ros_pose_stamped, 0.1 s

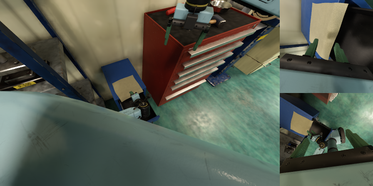R 499 -18 1044, 0 0 -100, 0 -100 0, 110. L 393 187 650, 57 60 -56, -36 -43 -83, 49. Camera 84 22 1289, 48 16 -86, 32 -95 0
right_pose: {position: {x: 0.4987, y: -0.0176, z: 1.0437}, orientation: {x: 1.000, y: 0.000, z: 0.000, w: 0.000}}
right_gripper: {position: 0.1100}
left_pose: {position: {x: 0.3933, y: 0.1866, z: 0.6499}, orientation: {x: -0.824, y: 0.317, z: -0.181, w: 0.433}}
left_gripper: {position: 0.0487}

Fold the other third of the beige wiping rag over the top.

right_pose: {position: {x: 0.4988, y: -0.0178, z: 1.0436}, orientation: {x: 1.000, y: 0.000, z: 0.000, w: 0.000}}
left_pose: {position: {x: 0.3948, y: 0.1877, z: 0.6341}, orientation: {x: -0.798, y: 0.329, z: -0.193, w: 0.467}}
